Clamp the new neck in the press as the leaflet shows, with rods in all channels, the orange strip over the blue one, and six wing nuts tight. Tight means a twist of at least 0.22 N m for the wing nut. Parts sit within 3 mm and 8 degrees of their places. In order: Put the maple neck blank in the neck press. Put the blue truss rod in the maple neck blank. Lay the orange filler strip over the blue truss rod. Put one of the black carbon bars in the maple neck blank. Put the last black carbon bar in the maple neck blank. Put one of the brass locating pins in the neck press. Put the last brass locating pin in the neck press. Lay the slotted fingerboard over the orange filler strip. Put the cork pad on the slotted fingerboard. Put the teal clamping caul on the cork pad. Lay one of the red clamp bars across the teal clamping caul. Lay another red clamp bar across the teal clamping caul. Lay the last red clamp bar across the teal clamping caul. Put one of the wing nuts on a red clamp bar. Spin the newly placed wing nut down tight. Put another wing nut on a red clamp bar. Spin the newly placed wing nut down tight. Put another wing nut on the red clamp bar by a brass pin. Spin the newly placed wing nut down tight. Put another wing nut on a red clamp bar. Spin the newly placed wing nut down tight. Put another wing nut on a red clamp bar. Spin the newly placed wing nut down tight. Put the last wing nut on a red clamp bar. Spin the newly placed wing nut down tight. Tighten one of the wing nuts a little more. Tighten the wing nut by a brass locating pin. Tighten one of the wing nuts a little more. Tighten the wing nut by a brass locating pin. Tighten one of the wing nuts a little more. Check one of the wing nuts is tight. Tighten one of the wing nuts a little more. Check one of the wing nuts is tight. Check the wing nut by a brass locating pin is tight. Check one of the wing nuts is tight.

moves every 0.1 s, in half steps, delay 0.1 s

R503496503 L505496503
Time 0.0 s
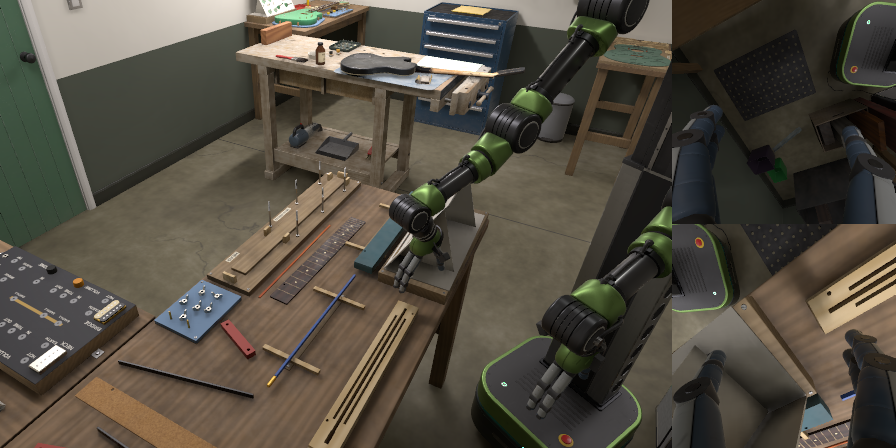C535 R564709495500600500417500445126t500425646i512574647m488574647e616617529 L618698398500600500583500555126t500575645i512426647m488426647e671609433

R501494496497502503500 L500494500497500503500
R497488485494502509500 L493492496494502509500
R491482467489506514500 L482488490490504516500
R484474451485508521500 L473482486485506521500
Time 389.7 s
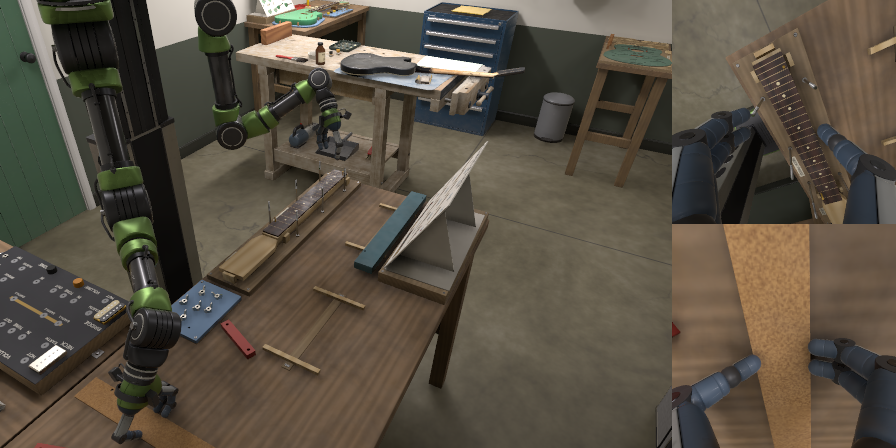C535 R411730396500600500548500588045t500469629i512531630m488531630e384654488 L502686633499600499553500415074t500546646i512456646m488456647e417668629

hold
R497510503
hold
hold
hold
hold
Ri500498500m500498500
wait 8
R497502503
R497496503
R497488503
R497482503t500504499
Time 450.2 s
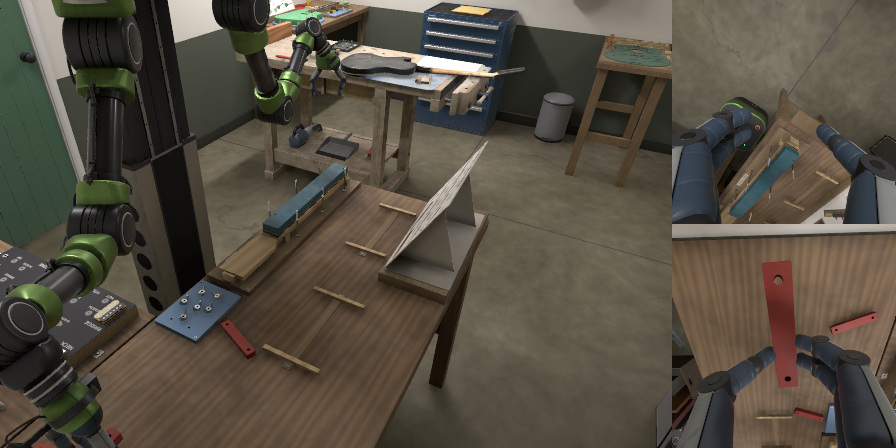C535 R418672350500600499408501540018t500484644i512518646m488518646e394635439 L498658703500600501600500502072t500545645i512457646m488456646e455649635

R534510639502486500500
R534510639502486500500
R536510638502484498500
R540510638502482498500
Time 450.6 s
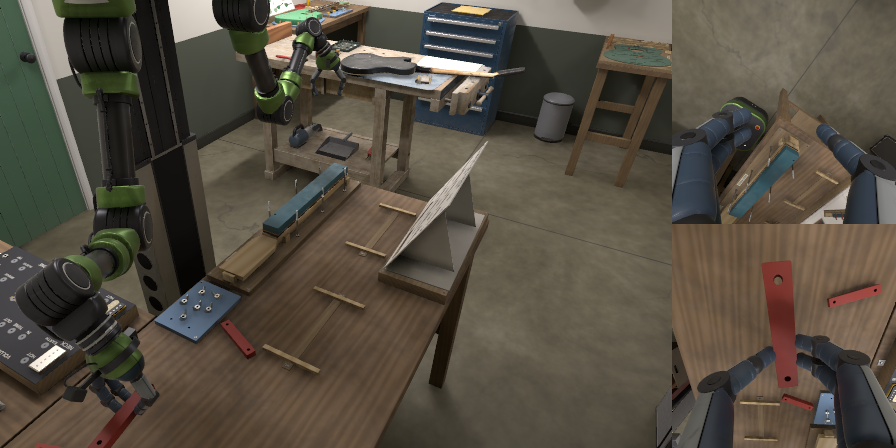C535 R424674373500600499406500533018t500484644i512518646m488518646e395647457 L498658703500600501600500502072t500545645i512457646m488456646e455649635

R542512639502480498500
R543512637502478500500
R543512635502476500500t500521491m500479491
R543512633502476500500
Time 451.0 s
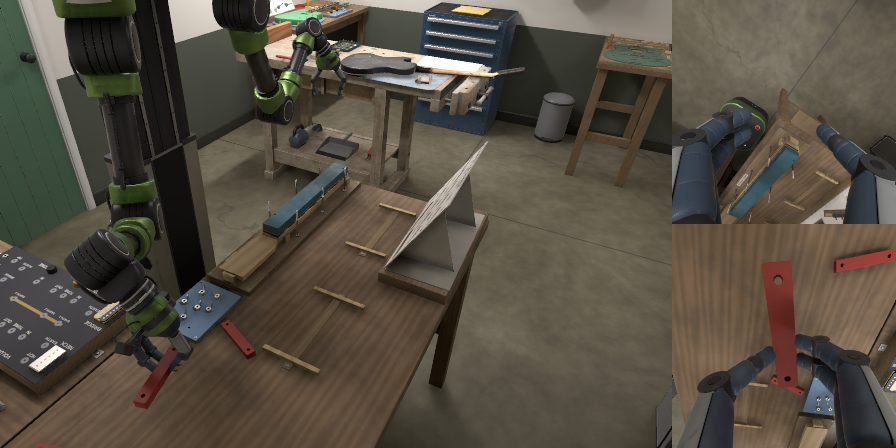C535 R431676396500600499402500522018t500484644i512518646m488518646e394654475 L498658703500600501600500502072t500545645i512457646m488456646e455649635

R546512632500476500500
R548510632500476500500
R548508630502476498500
R550508630502476498500
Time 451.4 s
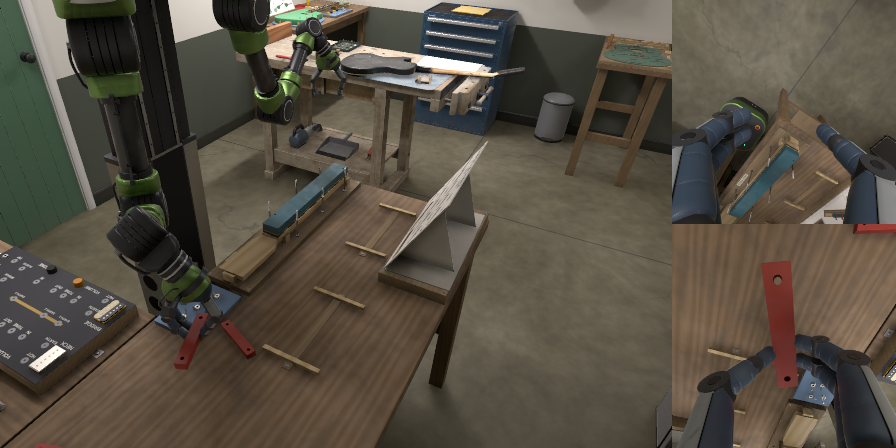C535 R439678419500600498400500508018t500483644i512518646m488518646e392658491 L498658703500600500600500502072t500545645i512457646m488456646e455649635

R551510627502476498500
R554512625502476498500
R551514629502476498500
R550514632502476498500
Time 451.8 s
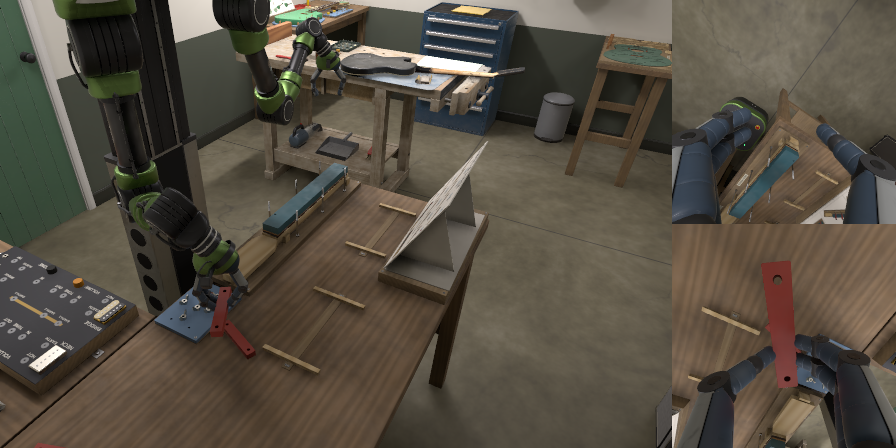C535 R448680440500600499400500494018t500483644i512518646m488518646e387658504 L498658703500600500600500502072t500545645i512457646m488456646e455649635

R545514635500476500500
R543512637500476498500
R539512636500474498500
R537510636502472498500
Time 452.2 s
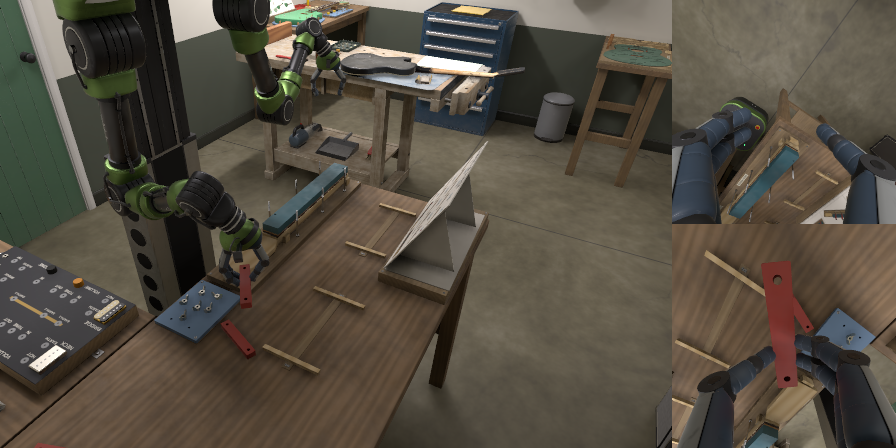C535 R456682463500600499402500480018t500483644i512518646m488518646e377657510 L498658703500600500600500502072t500545645i512457646m488456646e455649635

R533510635502470498500
R530512636502470498500
R527512635502468498500
R525512635502468498500
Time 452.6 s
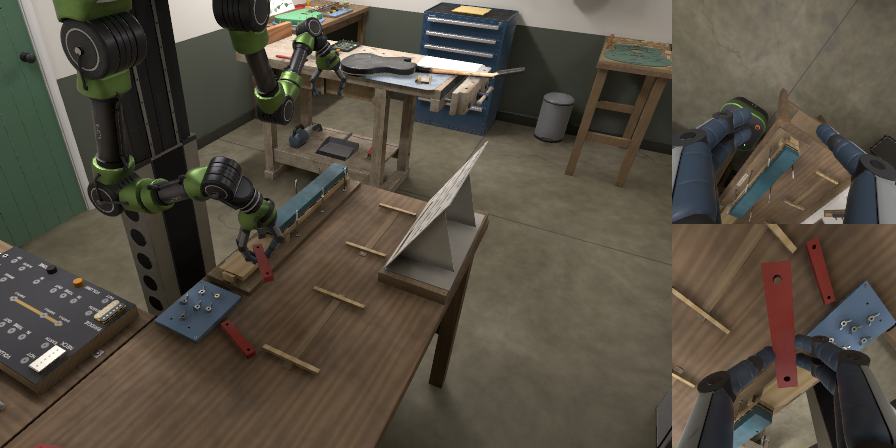C535 R462684486500600499407500464017t500483644i512518646m488518646e369656509 L498658703500600500600500502072t500545645i512457646m488456646e455649635

R522508636502468498500
R520508638502470498500
R519508640502470498500
R517510641502470498500
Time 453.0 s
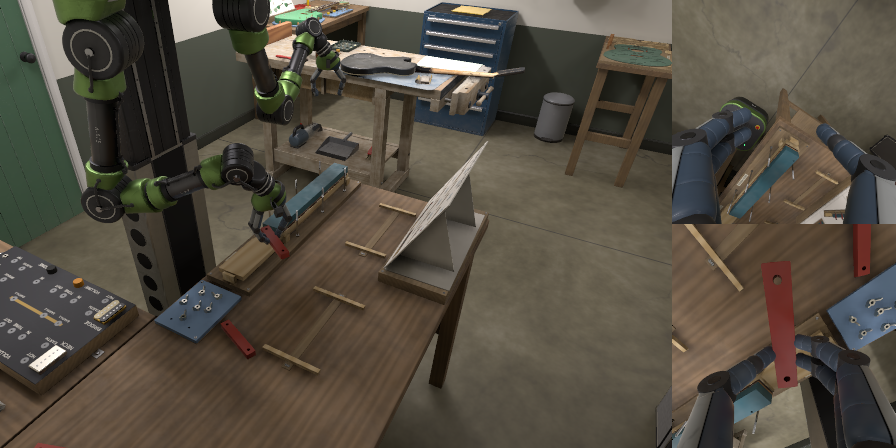C535 R465685509500600499415500447017t500483644i512518646m488518646e367656502 L498658703500600500600500502072t500545645i512457646m488456646e455649635

R515512643502468500500
R515512643502468500500
R513512642502470500500
R513510642502470498500
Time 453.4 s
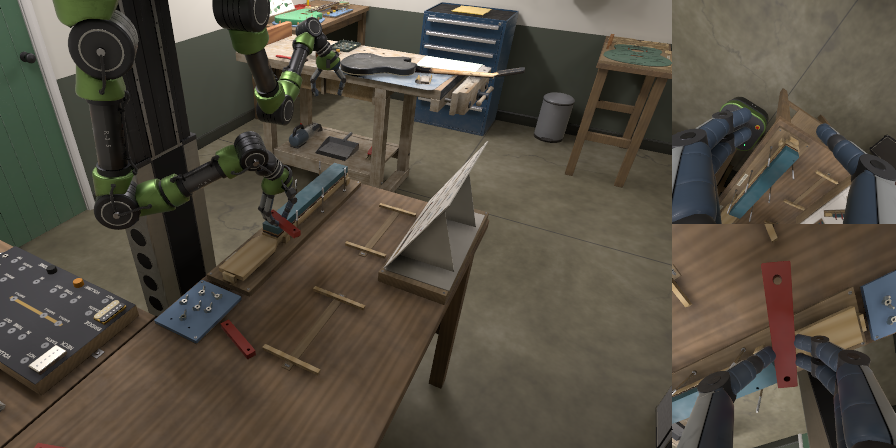C535 R468688532500600499426499433017t500483644i512518646m488518646e374657497 L498658703500600500600500502072t500545645i512457646m488456646e455649635

R511510640502472498500
R509510640502474498500
R507512641502476500500
R506512643502478500500i500479490m500479491
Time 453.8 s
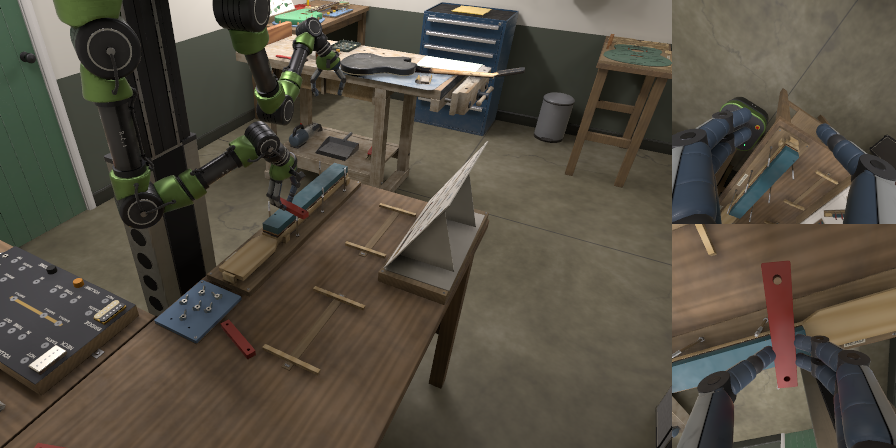C535 R470690556501600499437500422017t500483644i512518646m488518646e386658499 L498658703500600500600500502072t500545645i512457646m488456646e455649635

R509512641502478500500
R514512638502478500500
R524510631502482498500
R530508622502486498500
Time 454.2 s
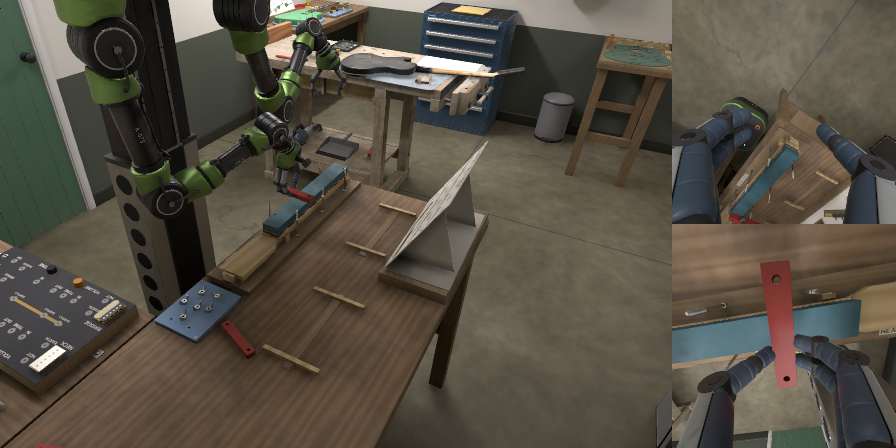C535 R471692579500600499448499415017t500483645i512517646m488517646e397657508 L498658703500600500600500502072t500545645i512457646m488456646e455649635

R530504603
R527502580502496500500
R518498549
R509498525
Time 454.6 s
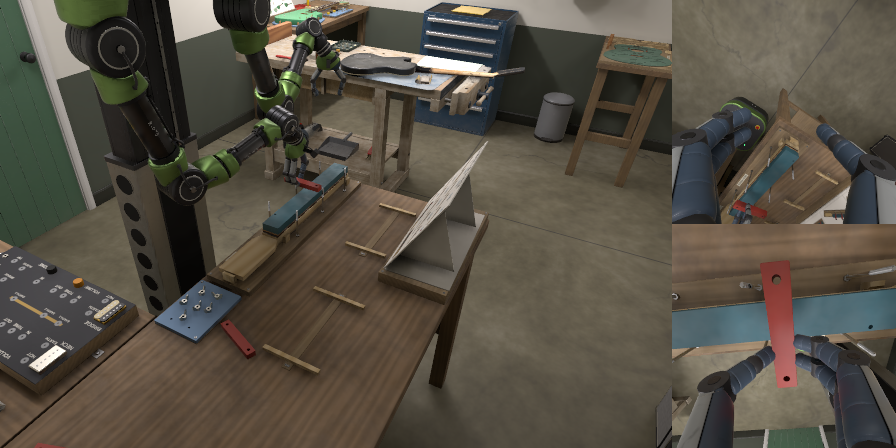C535 R476693596500600499452499412017t500483645i512517646m488517646e407654519 L498658703500600500600500502072t500545645i512457646m488456646e455649635

hold
R500498500502500498500
hold
hold
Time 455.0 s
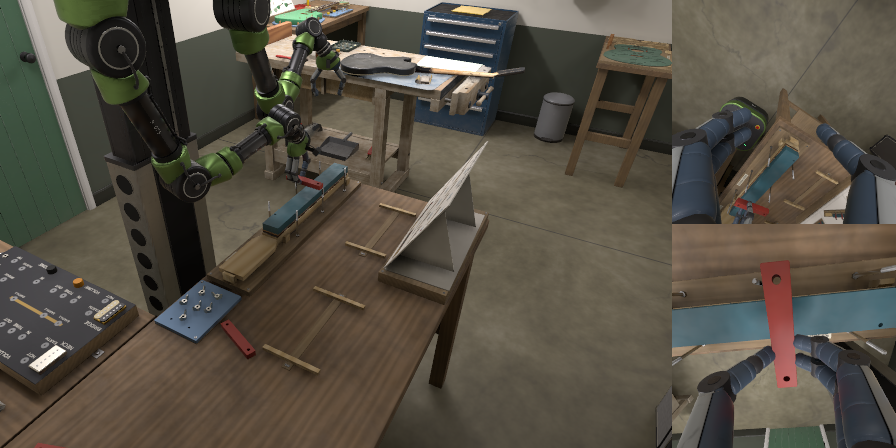C535 R477693598500600500452500412017t500483645i512517646m488517646e409653521 L498658703500600500600500502072t500545645i512457646m488456646e455649635

R500498502
R503500505
R508502510
R511504515
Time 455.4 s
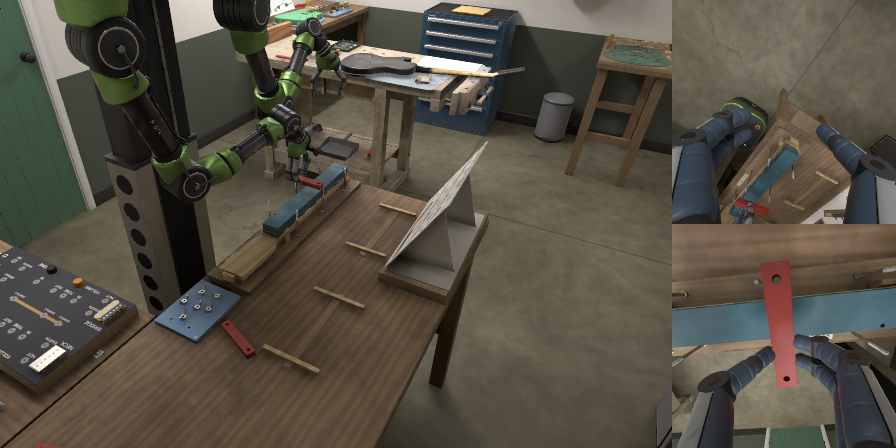C535 R477693598501600500452501412017t500483645i512517646m488517646e409653522 L498658703500600500600500502072t500545645i512457646m488456646e455649635

R512504517
R512504519500498500500
R511506515
R508506510
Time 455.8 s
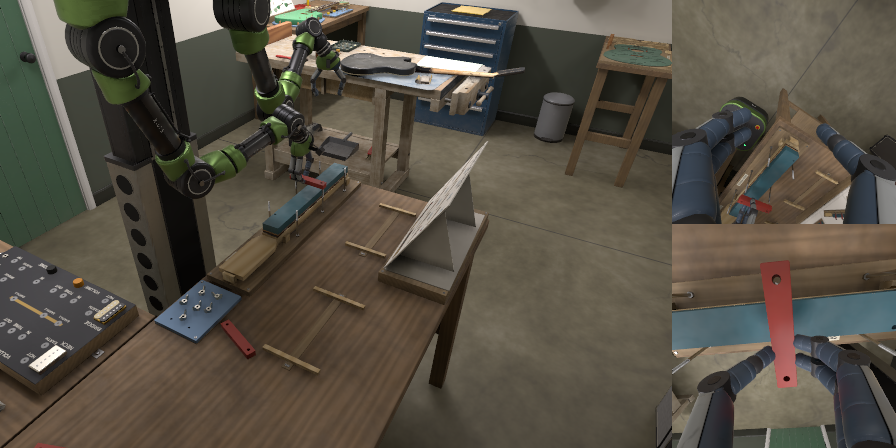C535 R480694601500600500453500412017t500483645i512517646m488517646e411652524 L498658703500600500600500502072t500545645i512457646m488456646e455649635

R503506505
hold
R498502500
hold
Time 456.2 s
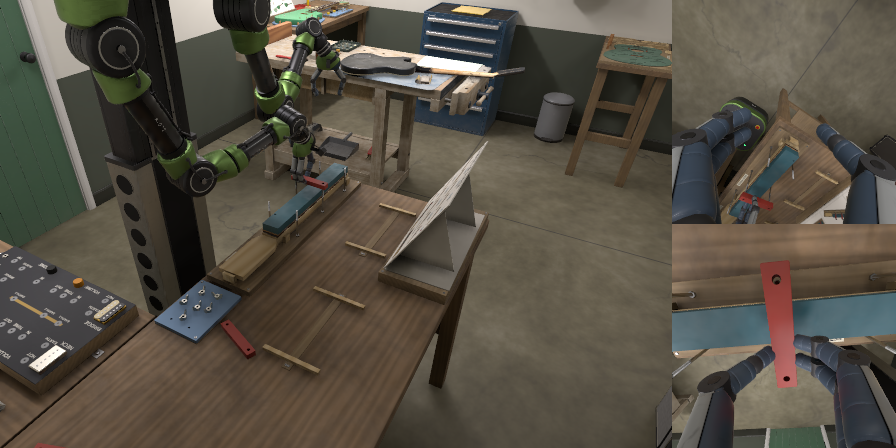C535 R481696602500600500453500412017t500483645i512517646m488517646e412652525 L498658703500600500600500502072t500545645i512457646m488456646e455649635

hold
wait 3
R497498497
R497498495
hold
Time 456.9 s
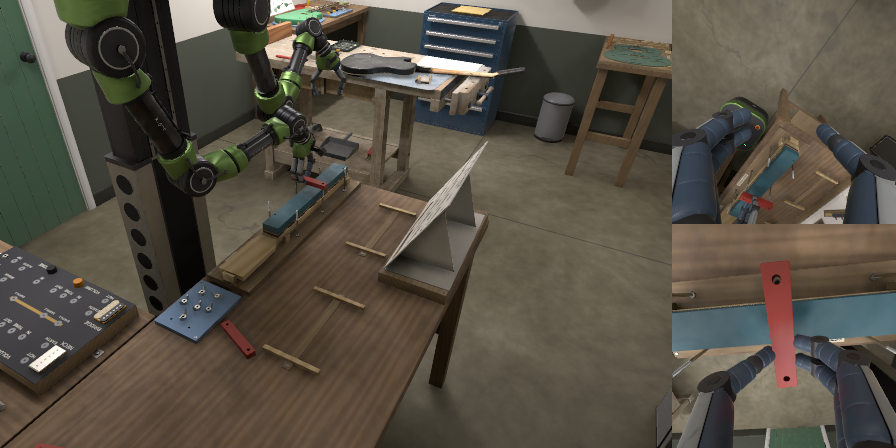C535 R481696602500600500453500412017t500483645i512517646m488517646e412652525 L498658703500600500600500502072t500545645i512457646m488456646e455649635

hold
hold
R498500502
R497502503498500500500
hold
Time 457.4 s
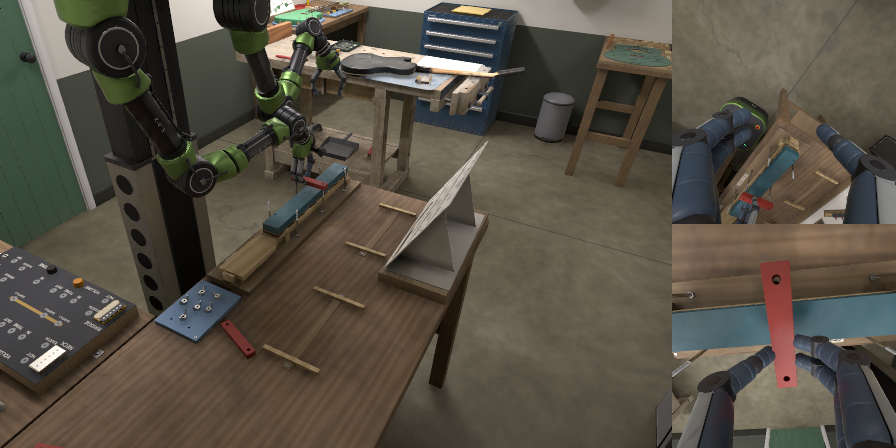C535 R481696602500600500453500412017t500483645i512517646m488517646e412652525 L498658703500600500600500502072t500545645i512457646m488456646e455649635

R498500502
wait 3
R498500500
hold
R498502500
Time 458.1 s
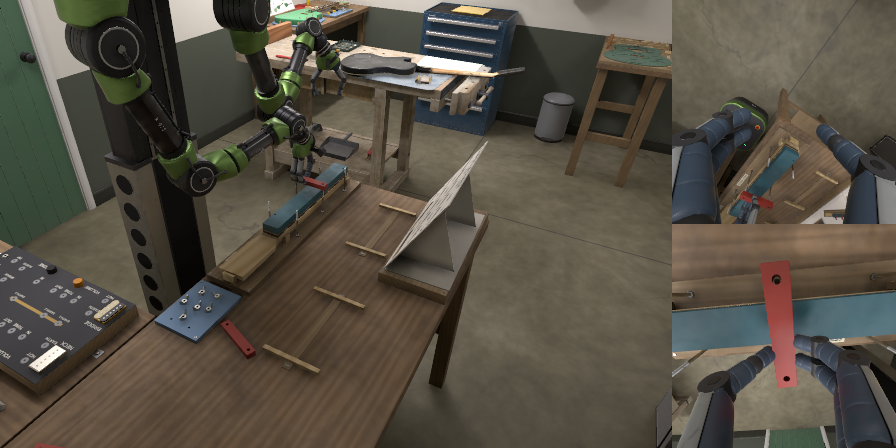C535 R480697603500600499453500412017t500483645i512517646m488517646e412652526 L498658703500600500600500502072t500545645i512457646m488456646e455649635

R498504500
R496506499
R496506499
R496508499
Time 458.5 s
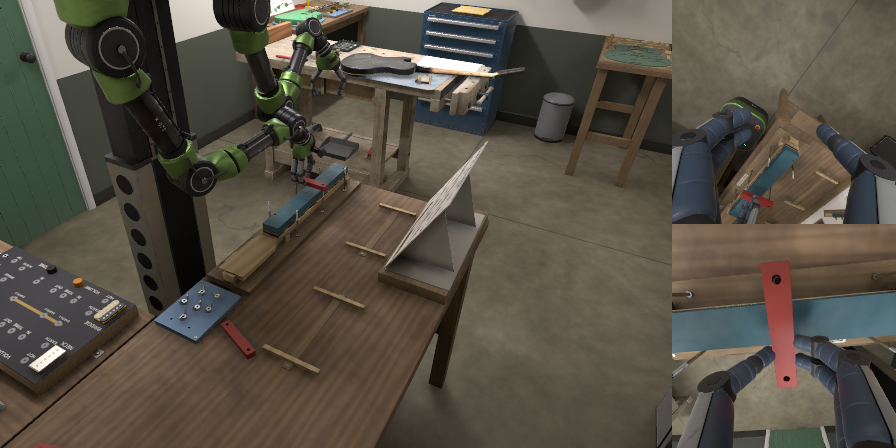C535 R481697603500600499453500412017t500483645i512517646m488517646e412652526 L498658703500600500600500502072t500545645i512457646m488456646e455649635

R498510498
R498510498
R498512498
R498512498
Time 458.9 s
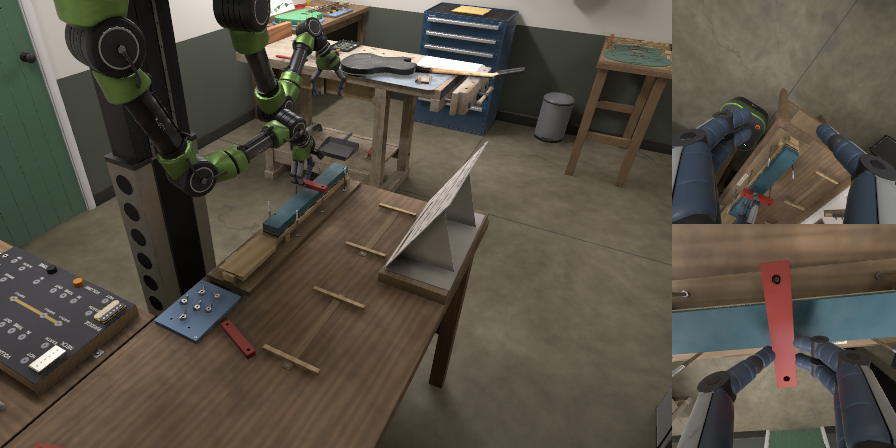C535 R480699603500600499453499412017t500483645i512517646m488517646e412652525 L498658703500600500600500502072t500545645i512457646m488456646e455649635

R498514498
R500512498
R498512498
R498510498
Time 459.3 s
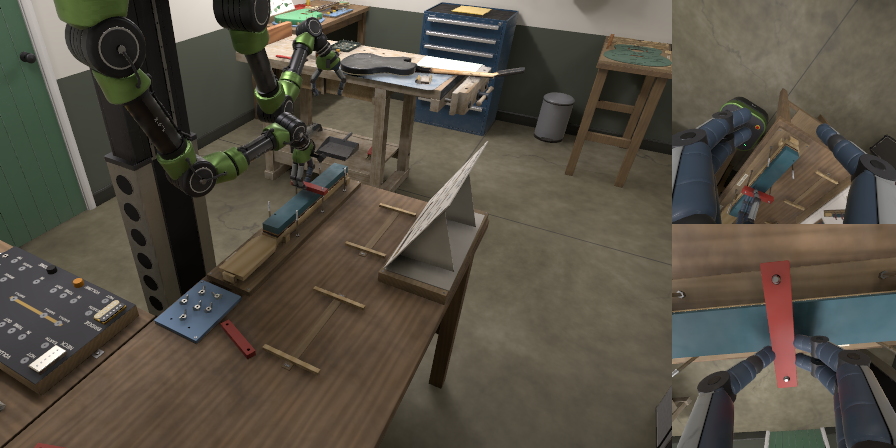C535 R480702603500600499453500412017t500483645i512517646m488517646e412652525 L498658703500600500600500502072t500545645i512457646m488456646e455649635

R498510498
R498508500
R498508500
R498506500
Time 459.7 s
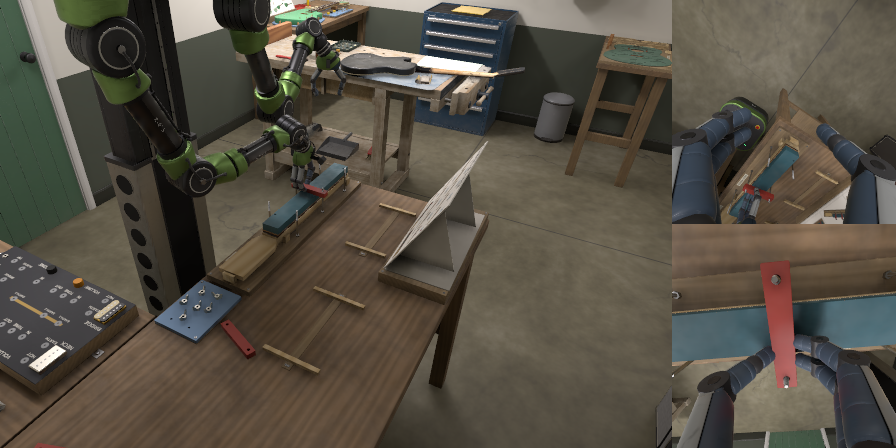C535 R481704603500600499453500412017t500483645i512517646m488517646e412652525 L498658703500600500600500502072t500545645i512457646m488456646e455649635

R498506500
R496504499
R496506499
R498498500
